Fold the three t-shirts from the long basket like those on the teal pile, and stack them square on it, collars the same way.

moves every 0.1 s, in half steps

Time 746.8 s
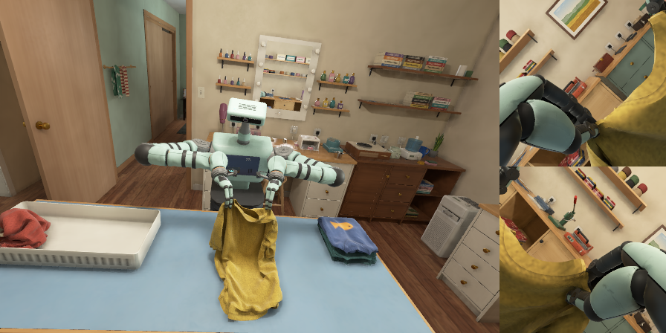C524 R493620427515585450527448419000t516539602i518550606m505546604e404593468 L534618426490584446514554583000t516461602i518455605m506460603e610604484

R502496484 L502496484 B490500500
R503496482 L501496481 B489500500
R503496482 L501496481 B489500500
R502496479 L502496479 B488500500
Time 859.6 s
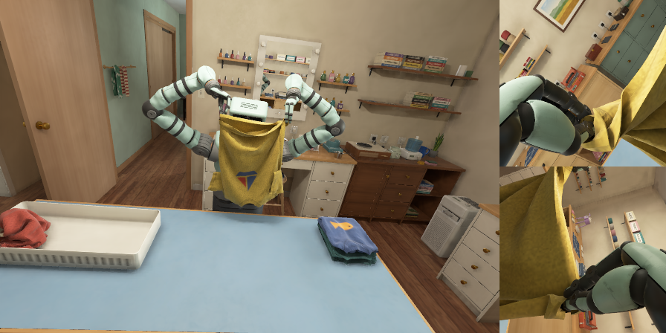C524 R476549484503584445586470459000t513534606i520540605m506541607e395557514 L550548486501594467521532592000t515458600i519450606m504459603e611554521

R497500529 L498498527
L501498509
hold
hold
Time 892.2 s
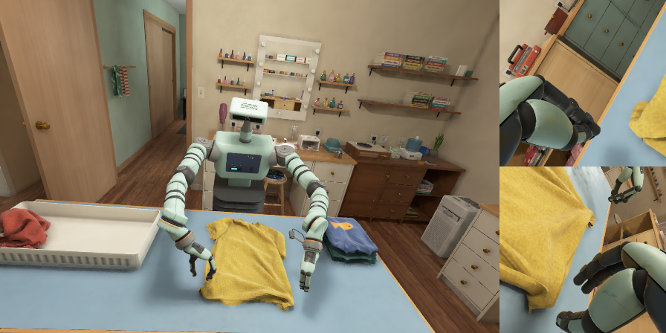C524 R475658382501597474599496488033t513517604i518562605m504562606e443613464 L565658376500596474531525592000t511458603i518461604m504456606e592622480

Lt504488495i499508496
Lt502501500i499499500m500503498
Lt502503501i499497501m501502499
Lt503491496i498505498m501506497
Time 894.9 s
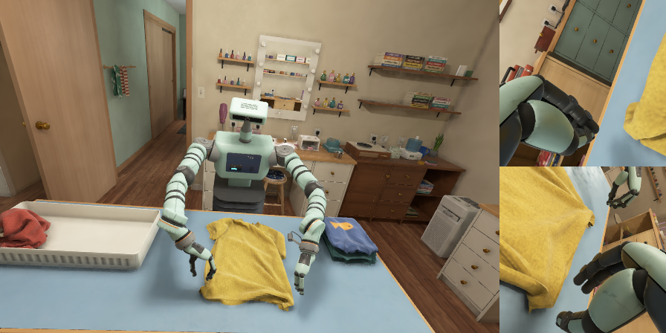C524 R475658382501597474599496488033t513517604i518562605m504562606e443613464 L561660374508595469548524585000t510464603i518456604m503451606e590622479

L484504502494522483500t503515503i500487502m500493500
L484504502494522483500t501506501i500495501m500498500
L482506501494522483500t501509500i500492500m500492500
L482506501494522483500t500503500i500498500m500498500
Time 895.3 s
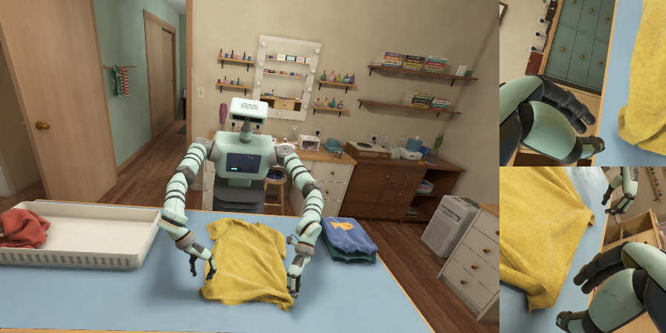C524 R475658382501597474599496488033t513517604i518562605m504562606e443613464 L557661373515592463565519574017t513476605i518446606m503445606e586623478

L485506500494522483500t500507500i500493500m500493500
L484506502494522483500t500502500i500498500m500498500
L484506502494522483500t500507500i500493500m500493500
L484506502496520483500t500503500i500498500m500498500
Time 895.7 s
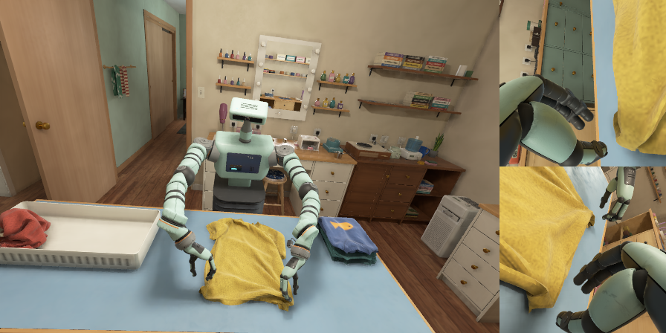C524 R475658382501597474599496488033t513517604i518562605m504562606e443613464 L553663371520588456579513561028t512481605i518440606m503440606e583624477

L484506502496522483500t500507500i500493500m500493500
L486504503495518485500t500502500i500498500m500498500
L490500503497508492500t500507500i500493500m500493500
L497498503t500503500i500498500m500498500
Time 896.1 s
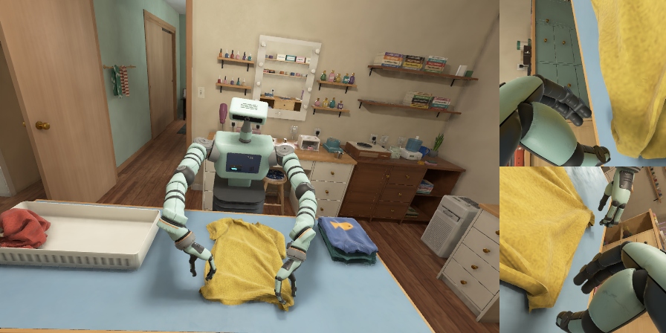C524 R475658382501597474599496488033t513517604i518562605m504562606e443613464 L551664370522585452585507552039t512486605i518435606m503434606e578624476

L499498504t500504500i500496500m500497500
L496498505t500494500i500506500m500506500
L496500505
L499504504
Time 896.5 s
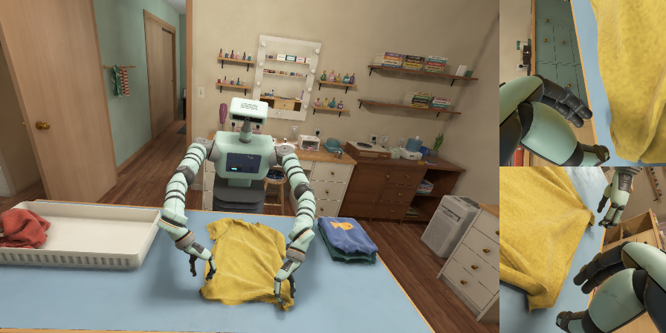C524 R475658382501597474599496488033t513517604i518562605m504562606e443613464 L550665369522585452585507552031t512483605i518439606m503439606e577624476

L499508502t501494499i500504499m500502499
L499512504t500499500i500501500
L498516506
L500516504i500499500
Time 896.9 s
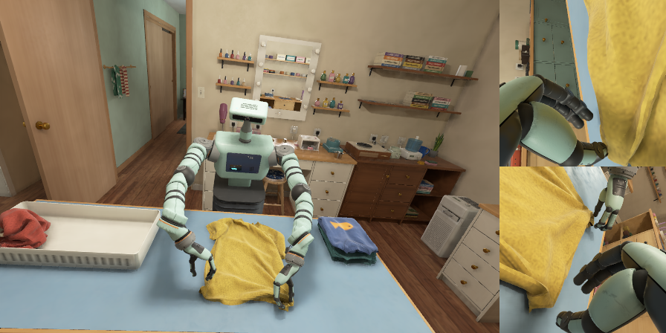C524 R475658382501597474599496488033t513517604i518562605m504562606e443613464 L550669369522585452585507552028t513481605i518441606m503440605e574625475

L499514504
L498514506
L500516506
L501512507
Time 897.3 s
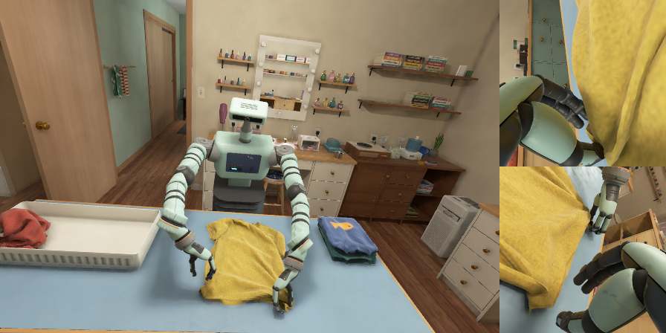C524 R475658382501597474599496488033t513517604i518562605m504562606e443613464 L550674368522585452585507552028t512481605i518440605m503440605e568626475

Le475494498
hold
hold
Lt502500499
Lt502498499
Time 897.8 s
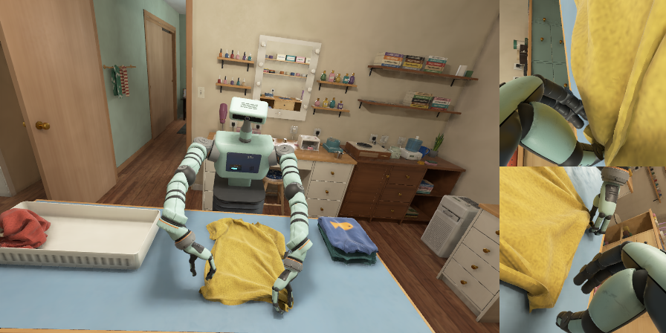C524 R475658383501597474599495488033t513517604i518562605m504562606e444612465 L549674368522585452585507552028t511481604i517440605m503440605e566625475

Lt502492499i500504500m500502500
Lt502483496i500509498m500505499
Lt503476493i500515496m501507498
Li500514496m501507498
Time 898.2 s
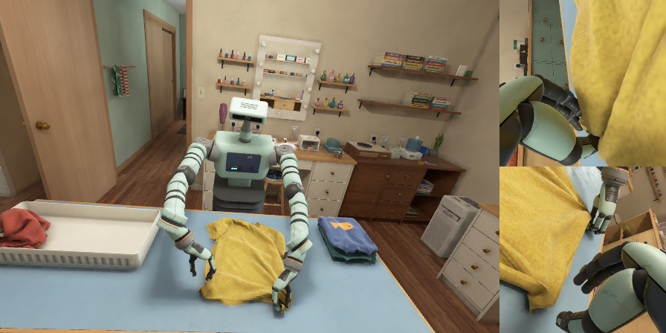C524 R475658382501597474599495488033t513517604i518562605m504562606e444612465 L549674368522585452585507552007t513466601i517448604m503444604e566625475

Lt501495499i500505499m500503500
Lt500501501i500501500
Lt500503502i500500501
Lt500497499i500504499m500503499
Lt501494498i500506499m500504499
Lt502488495i500510497m500505499
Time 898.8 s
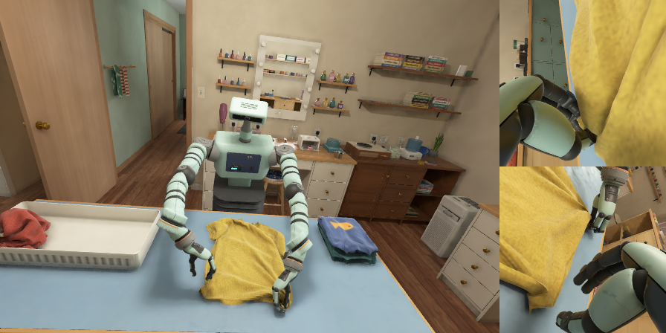C524 R475658382501597474599495488033t513517604i518562605m504562606e444612465 L549674368522585452585507552000t514463601i517451603m503449603e566625475

Lt502485493i499511495m500505498
Lt502484492i499512495m500505498
Lt502484492i499513495m500505499
hold
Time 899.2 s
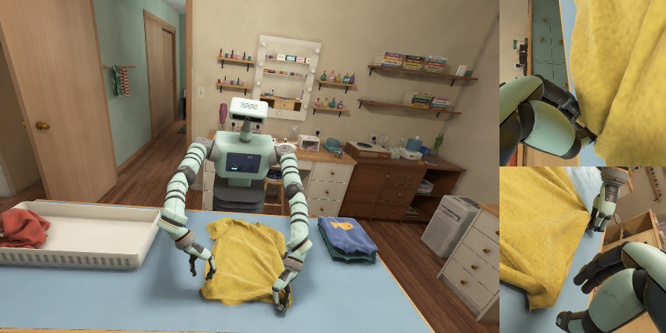C524 R475658382501597474599495488033t513517604i518562605m504562606e444612465 L549674368522585452585507552000t513462601i517451604m503454602e566625475

Lt502484492i500514495
Lt502483491i500515494m501502499
Lm501502499
Lt503483492
Li500515494m500502500
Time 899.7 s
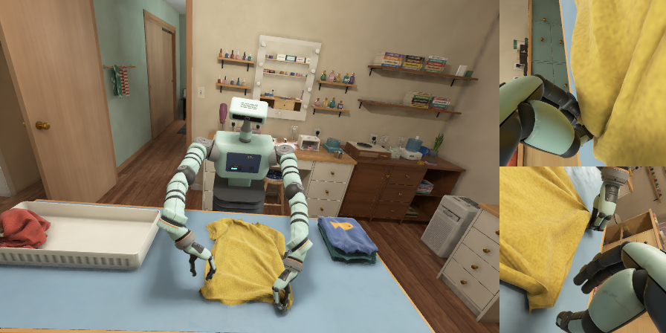C524 R475658382501597474599495488033t513517604i518562605m504562606e444612465 L549674368522585452585507552000t512459600i517452604m504456602e566625475

hold
hold
Lt503486493i497514494m500502499
hold
hold
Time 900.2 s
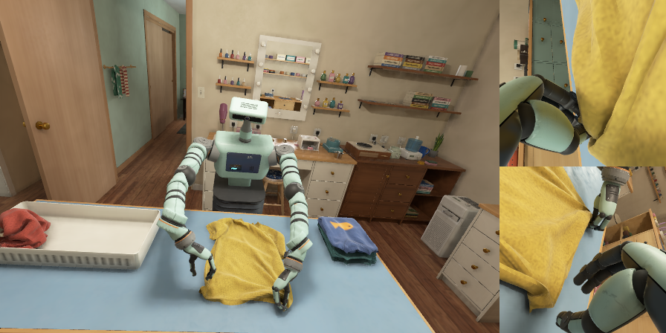C524 R475658383501597474599495488033t513517604i518562605m504562606e444612465 L549673368522585452585507552000t512457600i520454604m504457602e566625475

L509492510m500503499
L513484510t504486492i497514493
L513478510t503488494i497513494m500502499
L513476512t502495498i497508497m500499501
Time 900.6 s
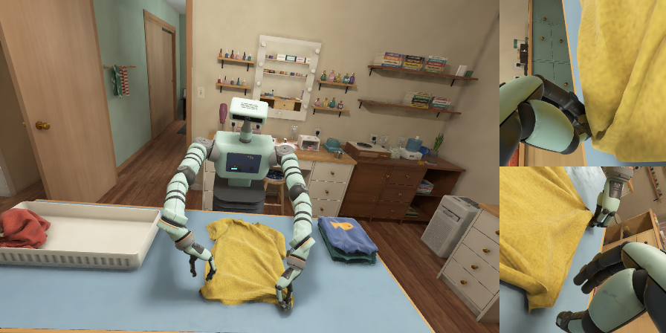C524 R475658382501597475599496488033t513517604i518562605m504562606e444612465 L552671368523585452585507552000t512457600i519454604m504457602e571625475

L513474512t502499500i498506498m500498501
L513474512499498502500
L514478514501492509500
L517482516501486518500
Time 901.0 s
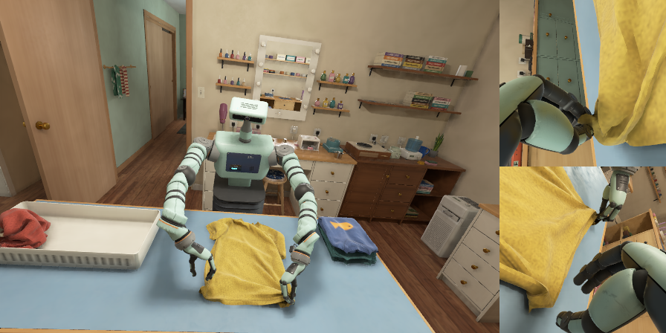C524 R475658382501597474599495488033t513517604i518562605m504562606e444612465 L555667370521586453582511556000t511458601i518454605m504456603e578625476

L517482518502482522500e537500509
L517480518502482522500
L519482518503482520500t503495498i499508497m500500501
L517484518504482521500t503492497i499510496m500501500
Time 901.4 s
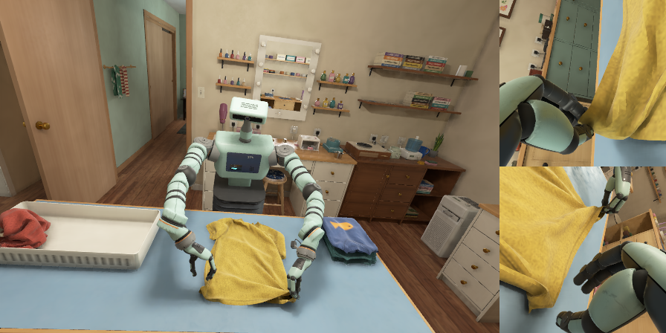C524 R475658382501597474599495488033t513517604i518562605m504562606e444612465 L560664373512590458571522567000t511458601i518454605m504456603e588625479

L515482517504482523500t504490495i499512495m500502499
L517482518502482522500t504491496i499511495
L517482516502480522500t503495498i499509497m500501500
L516484515503482520500t503492497i498510496
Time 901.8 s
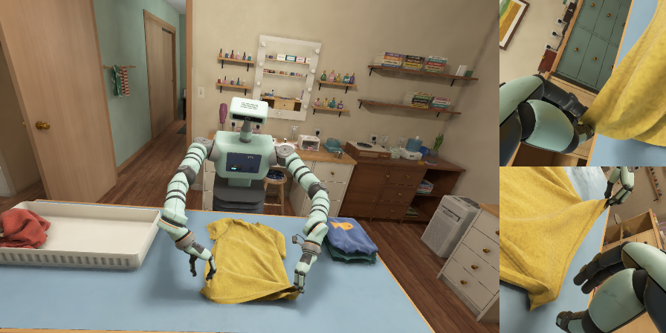C524 R475658382501597474599495488033t513517604i518562605m504562606e444612465 L564661376503592461555532577000t511458601i519454605m503457603e595626482

L508490512502490512500t502497499i498507498m500499501
Li499507497
L499496504t503496499
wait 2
Lm500501500
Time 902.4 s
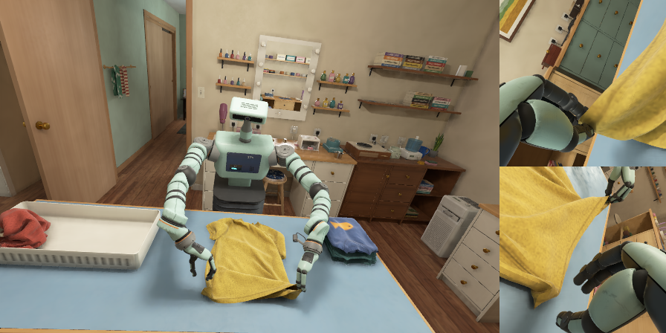C524 R475658382501597474599496488033t513517604i518562605m504562606e444612465 L564661377501592461552533579000t511458602i519453605m503456604e597626483

R501496509500502500500i500501500m500499499
R504500506501516498500t500501500i500499500 Li499508497
R509504504502528494500m500499500
R510506502503532493500t500504500i500498500m500499500
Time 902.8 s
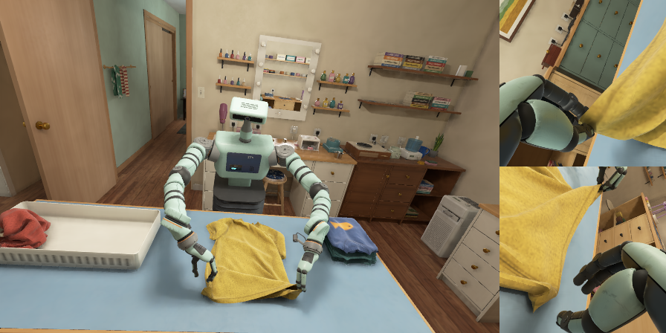C524 R477659382500597476596494474031t513517604i518561605m504561605e438614465 L564661377501592461552533579000t511458602i519453605m503457604e597626483

R513506501505532493500t500501500i500499500
R513506499505532493500
R513506499503534493500i500501500
R512506498503534493500i500500501
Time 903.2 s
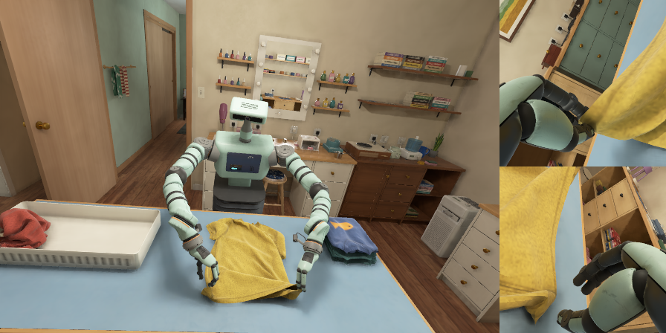C524 R480661381499598480586490450029t513518604i518561605m504560605e434615466 L564661377501592461552533579000t511458602i519453605m503457604e597626483

R512506498503532493500t500499500i500501500m500501500
R513504499502532494500t500504500i500498500m500499500e508490497
R513504499502534494500t500499500i500499500m500501500
R512504498505534493500t500503500i500497500m500499500
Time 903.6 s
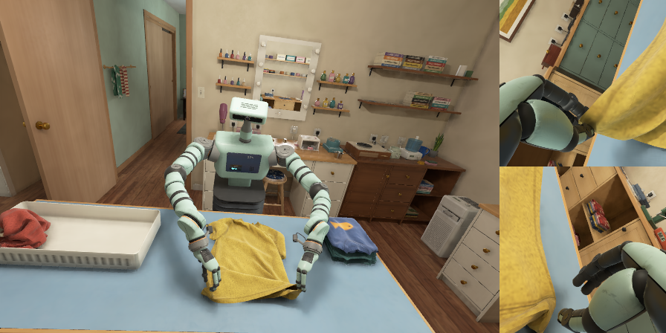C524 R484663381499598483569488429028t513519604i518560605m504560605e433612466 L564661377501592461552533579000t511458602i519453605m503457604e597626483

R512506498505532493500t500499500i500499500m500501500
R513506499502532494500i500501500m500499500
R513504499502530494500i500501500
R506500500501520496500
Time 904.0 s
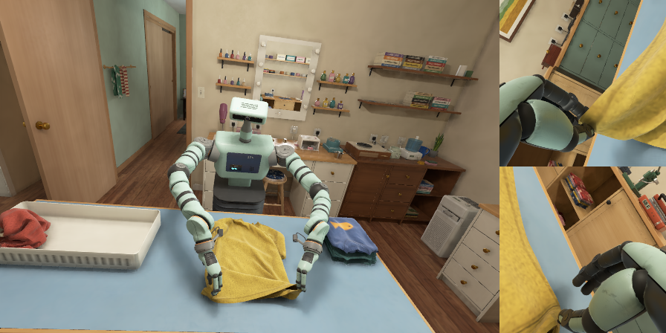C524 R487665380500599486551488415028t513519604i518560605m504560605e437610465 L564661377501592461552533579000t511458602i519453605m503457604e597626483

hold
hold
hold
hold
R500498506
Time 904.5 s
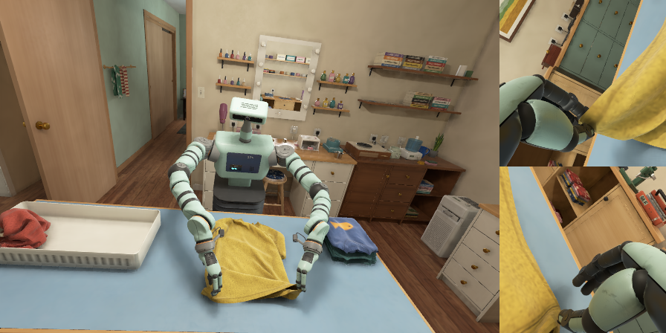C524 R487665379500599485550488414028t513519604i518560605m504560605e437610465 L564661377501592461552533579000t511458602i519453605m503457604e597626483

R499498508
hold
hold
hold
R499498504506512500500
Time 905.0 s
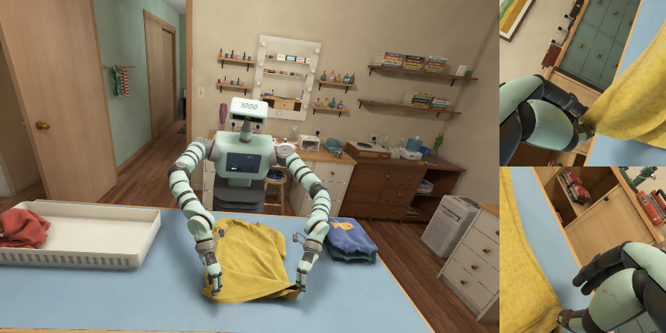C524 R487665380500599486550488414028t513519604i518560605m504560605e437610465 L564661377501592461552533579000t511458602i519453605m503457604e598626483

R499502502512522498500
R500502500512524498500
R500500500511526500500
R499500502511526500500
